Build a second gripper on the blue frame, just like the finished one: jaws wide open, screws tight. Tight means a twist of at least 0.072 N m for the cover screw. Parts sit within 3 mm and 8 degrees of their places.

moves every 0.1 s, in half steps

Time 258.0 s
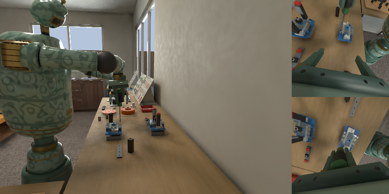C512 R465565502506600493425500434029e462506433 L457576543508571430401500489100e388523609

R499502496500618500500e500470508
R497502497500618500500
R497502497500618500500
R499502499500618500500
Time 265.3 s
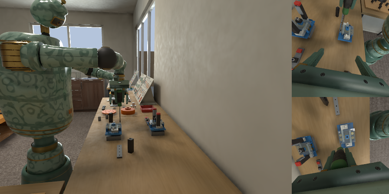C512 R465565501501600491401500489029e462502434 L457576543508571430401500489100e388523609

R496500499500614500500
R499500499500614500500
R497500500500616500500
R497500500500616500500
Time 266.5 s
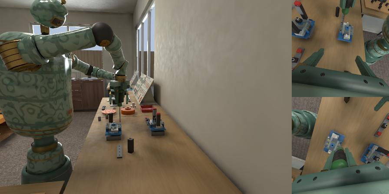C512 R465565502494600507577500564029e459478433 L457576543508571430401500489100e388523609

R499500501500606500500e472442528
R500500500500570500500e473452530
hold
R499500499500504500500
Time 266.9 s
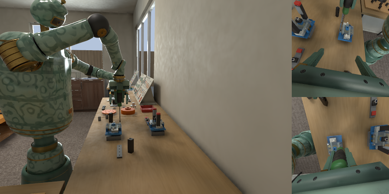C512 R465565502498600509596499527029e454470437 L457576543508571430401500489100e388523609

hold
R500500500500496500500
R500494500499474501500
R499486501499448501500
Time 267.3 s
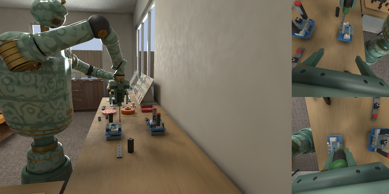C512 R465564502496600509592500539029e455470437 L457576543508571430401500489100e388523609

R499486499500418500500
R499490499500394500500
R499496499500384500500
R499498499500382500500
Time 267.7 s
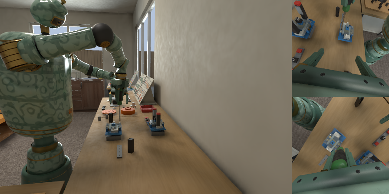C512 R464562502491600504538500592029e459479433 L457576543508571430401500489100e387523609

R500500497500380500500
R500500497500380500500e506534508
R499500499500382500500
R499498499500382500500
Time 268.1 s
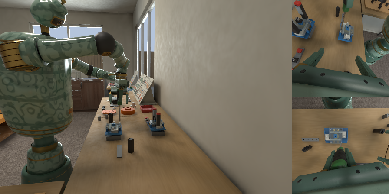C512 R464562501491600496453500588029e461487434 L457576543508571430401500489100e388523609

R499498499500380500500
R500500500500380500500
R500500500500382500500
R501498501500382500500
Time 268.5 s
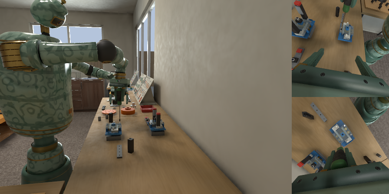C512 R465562501498600491402500519029e461495435 L457576543508571430401500489100e388523609

R501498499501382499500
R501498499501382499500
R501500499499382499500
R500500500499380499500
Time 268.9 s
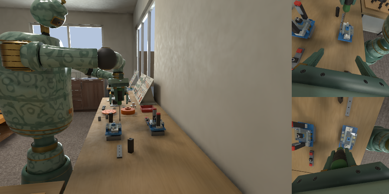C512 R465562501506600492423500437029e462502433 L457576543508571430401500489100e388523609

R501500501500380500500
R500500500500382500500e498554484
R500500500500382500500
R499500501500382500500
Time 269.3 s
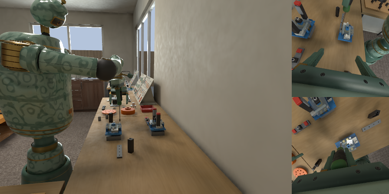C512 R465562502509600500500500400029e462513430 L457576543508571430401500489100e388523609

R499500501500380500500
R497500500500380500500
R497500500501382499500e487552493
R499500501500382500500
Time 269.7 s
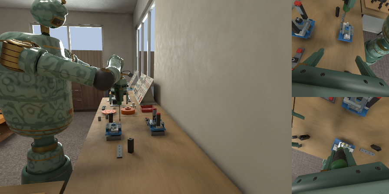C512 R465562502506600507577500436029e460523428 L457576543508571430401500489100e388523609

R499500501500380500500
R497500500500380500500e483540509
R497502500500382500500
R499502501500386500500
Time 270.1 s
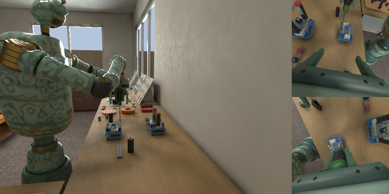C512 R465563502498600509598500519029e456532429 L457576543508571430401500489100e388523609

R499502501500424500500
hold
R499498499
hold
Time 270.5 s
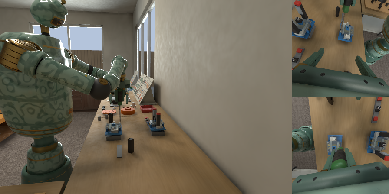C512 R465563502496600509591500540029e455533430 L457576543508571430401500489100e388523609

hold
hold
R499506499
R497512497501508499500
R499510499501548499500e497508492
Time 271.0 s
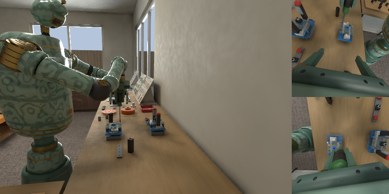C512 R465565502497600509594499534029e455535430 L457576543508571430401500489100e388523609

R499502499501592499500e507490487
R500498500500612500500
R500498500500614500500
R500500500500614500500e514466497
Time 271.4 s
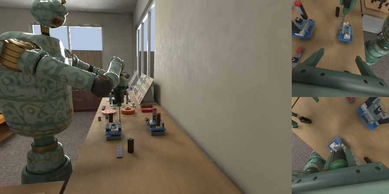C512 R465565502505599509590499455029e457530428 L457576543508571430401500489100e388523609

R500500500500616500500
R501498499500616500500
R501498499500614500500e513456510
R501498499500614500500
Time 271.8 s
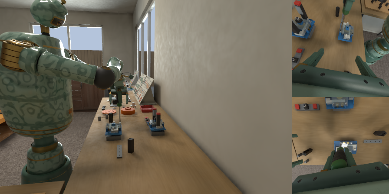C512 R465565502510599502525499403029e460521429 L457576543508571430401500489100e388523609

R500498497500616500500
R500498497500616500500
R499498499500614500500e503456517
R497498497499614499500
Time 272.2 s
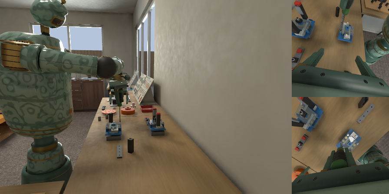C512 R465565501508599494444499417029e462511432 L457576543508571430401500489100e388523609

R497498497499616499500
R497498497500616500500
R496498496500616500500
R497498497500614500500e500470503
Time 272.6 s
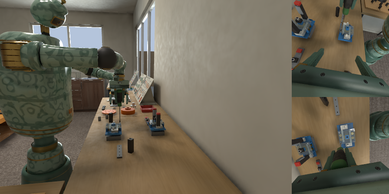C512 R465565501501600490401500489029e462502434 L457576543508571430401500489100e388523609

R499498499500614500500
R499500499500616500500
R497500500500616500500
R497500500500614500500
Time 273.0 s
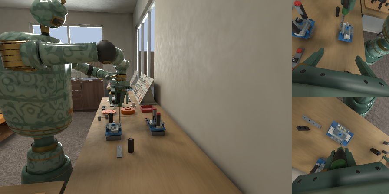C512 R465565501493599493426500567029e462496434 L457576543508571430401500489100e388523609

R496500501500614500500
R497500500500616500500
R499500501500616500500
R499498501500614500500
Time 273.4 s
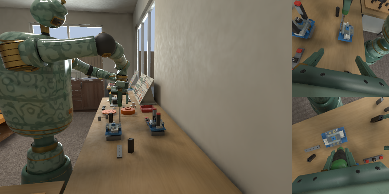C512 R464565501490599500492500600029e461489433 L457576543508571430401500489100e388523609

R499498501500614500500
R499498501500614500500
R499500501500614500500
R499500501500614500500
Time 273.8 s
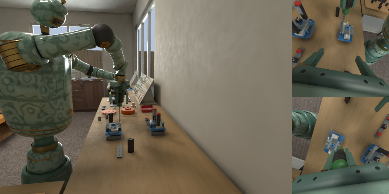C512 R464565502494599508577500564029e459480432 L457576543508571430401500489100e388523609

R497500500500606500500e469434534
R499500499499568499500e468440536
R499500499499526499500
hold
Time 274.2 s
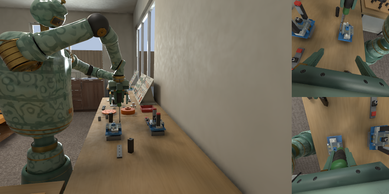C512 R464565502498599510596499528029e454469437 L457576543508571430401500489100e388522609

hold
R500492497499472501500
R499486499499442501500
R499486499500414500500
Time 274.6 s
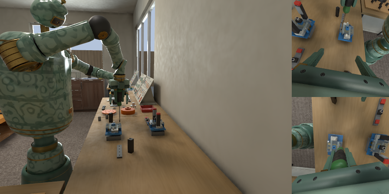C512 R464564502496600509588500547029e456472435 L457576543508571430401500489100e388523609

R499490499500394500500
R500494500500384500500
R501496499500380500500
R500498497500380500500
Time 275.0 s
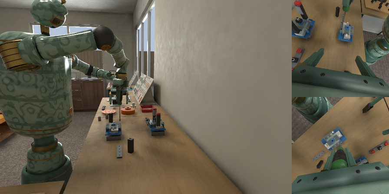C512 R464562501490600502514499599029e460482432 L457576543508571430401500489100e387522609

R500500497500382500500e506536508
R500500497500382500500
R500498497499380499500
R500498497499382499500
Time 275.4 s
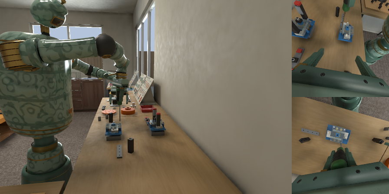C512 R465562501493600493432500574029e461490434 L457576543508571430401500489100e388523609

R500498500500382500500
R500500500500382500500
R500500500499380499500
R501500499499380499500
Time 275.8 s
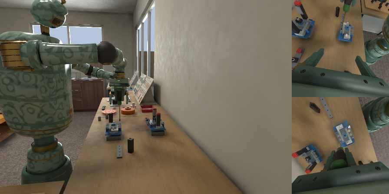C512 R465562501501599490400500494029e462497435 L457576543508571430401500489100e388523609

R501500501500382500500
R501500501500382500500
R500498503500382500500
R499498501500382500500
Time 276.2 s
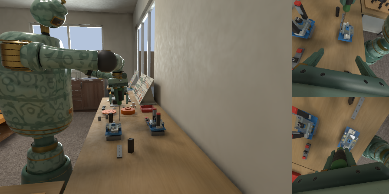C512 R465562501507599493432500427029e462505433 L457576543508571430401500489100e388523609

R499500501500380500500e498552484
R500500500500380500500
R499500501499382499500
R496500501499382499500e491552486
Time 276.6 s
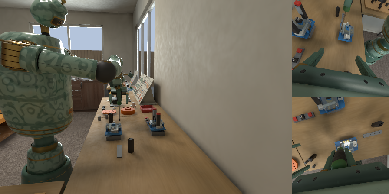C512 R465562502510599501514499401029e461515429 L457576543508571430401500489100e388523609

R496500501500382500500
R497500500500382500500
R499498499500380500500e486548494
R499500501500380500500
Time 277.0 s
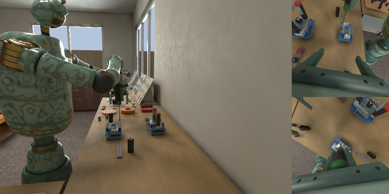C512 R465562502505599509590499457029e459526427 L457576543508571430401500489100e388523609

R499500501500382500500
R497500500500382500500e483534511
R497502497500390500500
R497502497500430500500
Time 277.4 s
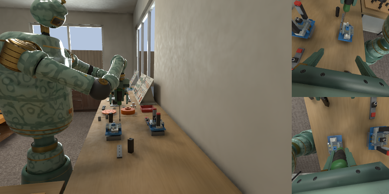C512 R464563501497599510593499536029e455533429 L457576543508571430401500489100e388523609

R499500499500474500500
hold
hold
R499510501
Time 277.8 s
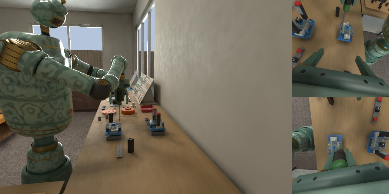C512 R464563501496599509591500540029e455534430 L457576543508571430401500489100e388523609

R500520503500510500500
R500514503500550500500
R500502500501590499500e507490487
R500500497500612500500
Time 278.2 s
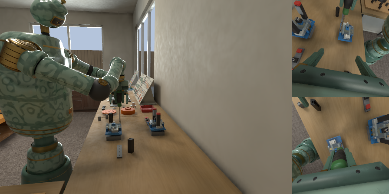C512 R464565502501599510600499497029e455534429 L457576543508571430401500489100e388523609

R501502499501616501500
R501502499500616500500e514472494
R500502497500614500500
R499504499500614500500
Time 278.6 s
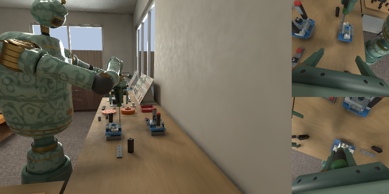C512 R465565502509599507563500422029e458528428 L457576543508571430401500489100e388523609

R500504497500616500500
R499504496500616500500e510456513
R499502496499616501500
R497502497500616503500
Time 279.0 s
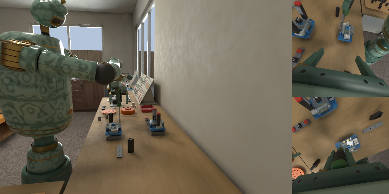C512 R465565501511599498482500402029e461517430 L457576543508571430401500489100e388523609

R499502499500616500500
R497502497500614500500e503460520
R497502497499614501500
R497502497501616501500
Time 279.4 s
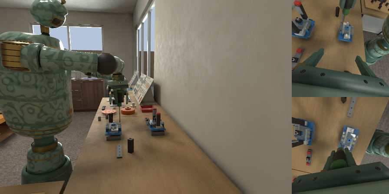C512 R465565501506599491414500448029e462508434 L457576543508571430401500489100e388523609

R499504499500616500500
R499502499500616500500
R496502499500614500500
R496502499501614501500
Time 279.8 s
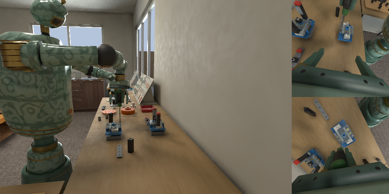C512 R465565501497599490405501531029e462499435 L457576543508571430401500489100e388523609

R497502500501616501500
R497502500500616500500
R497502500500614500500e501480490
R497502500501614501500
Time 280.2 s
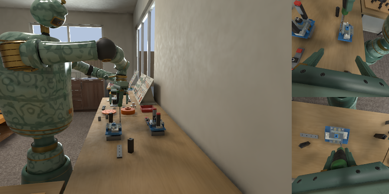C512 R464565501491600496461500592029e462493434 L457576543508571430401500489100e388523609

R499504501501616501500
R499502501501616501500
R496502501500614500500
R497502500499614501500
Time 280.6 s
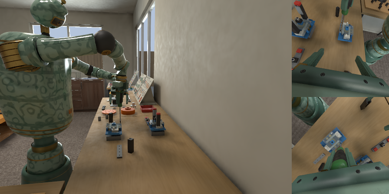C512 R464565502491600505544499590029e461486431 L457576543508571430401500489100e388523609

R499502501501614501500
R499502501501614501500
R496502501499606501500e466424537
R497502500499568501500e464430545
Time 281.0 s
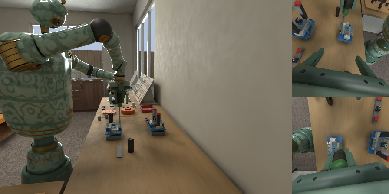C512 R464565502497599511595500532029e457474434 L457576543508571430401500489100e388523609

R499502499499526499500
hold
hold
R499494499499472501500
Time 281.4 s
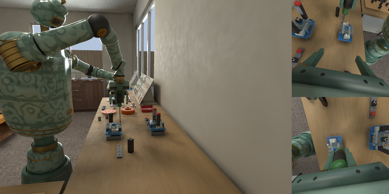C512 R465565502498599510596499529029e454470437 L457576543508571430401500489100e388523609

R497488500499440501500
R497486500500412500500
R497488497500394500500
R499494496500386500500
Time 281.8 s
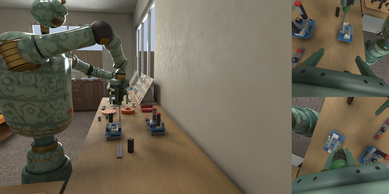C512 R464563502492599506556500583029e458477433 L457576543508571430401500489100e388523609

R499498496500384500500
R499500499500382500500
R499498499500382500500
R499500499499384501500
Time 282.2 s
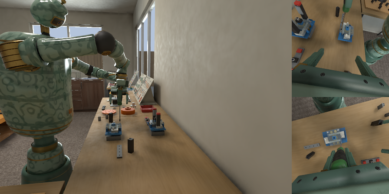C512 R464563501490599498473500596029e461487433 L457576543508571430401500489100e388523609

R500500500499384499500
R500500500500384500500
R501500499500382500500
R501500499500382500500
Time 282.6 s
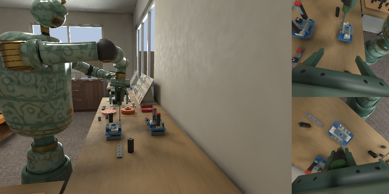C512 R465563501495599491409500541029e461494435 L457576543508571430401500489100e388523609

R503500500499384499500
R503502500499384499500
R500504500500392500500
R500502500500432500500
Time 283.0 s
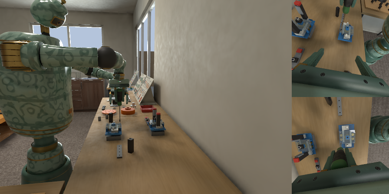C512 R465564501504599490407500464029e462501435 L457576543508571430401500489100e388523609

R500500500500474500500
R500498500
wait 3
R499500499
hold
hold
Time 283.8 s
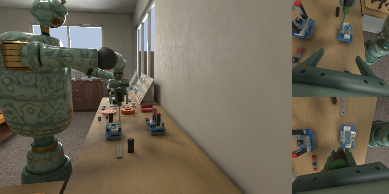C512 R465564501504599490409500459029e462502435 L457576543508571430401500489100e388523609

R499498499
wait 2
R499506499
R500514497499508499500
R500510497499542499500
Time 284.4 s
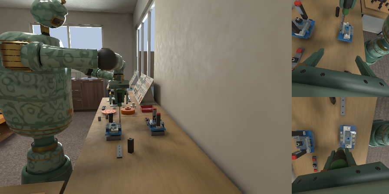C512 R465565501504599490406500465029e462503434 L457576543508571430401500489100e388523609

R497502497500578500500
R497500497500596500500
R496500499500598500500
R497500500500598500500
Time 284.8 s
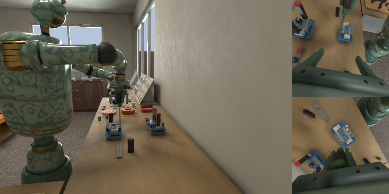C512 R465565501496599490406500533029e462497435 L457576543508571430401500489100e388523609

R497500500500592500500
R499500499500558500500
hold
hold
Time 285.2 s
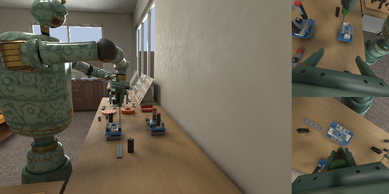C512 R465565501493599492422500563029e461494435 L457576543508571430401500489100e388523609

R500500500499500499500
hold
hold
R499500499500536500500
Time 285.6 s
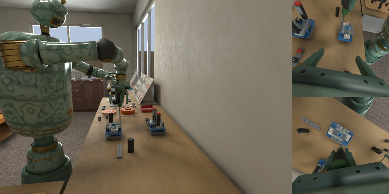C512 R465565501493599492424500565029e461494435 L457576543508571430401500489100e388523609

R497500500500572500500
R499500501500588500500
R499500501500588500500
R499500501500588500500
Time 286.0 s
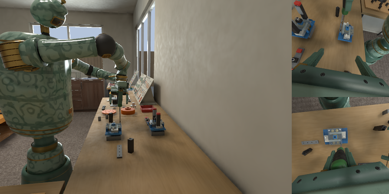C512 R464565501490599498478500597029e461489434 L457576543508571430401500489100e388523609

R499500501500590500500
R499498501500590500500
R500500500500584500500
R500500500500554500500
